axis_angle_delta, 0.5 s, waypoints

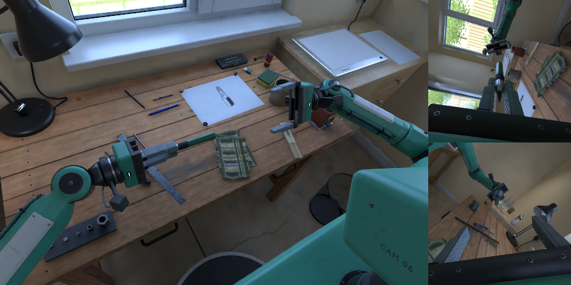R 451 -231 233, 1 100 0, 50 -1 86, 106. L 453 79 220, 0 -100 0, -8 0 -100, 15. Base. Camera 158 205 699, 46 -39 -80, -48 -87 14

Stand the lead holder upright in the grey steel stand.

right position: -0.1 -3.6 0.2; rotation: -0.36 -0.93 0.01 0.4; gripper: 11.0
left position: 0.0 0.0 0.0; rotation: -0.65 -0.76 0.06 0.1; gripper: 0.0
base: 0.0 0.0 0.0
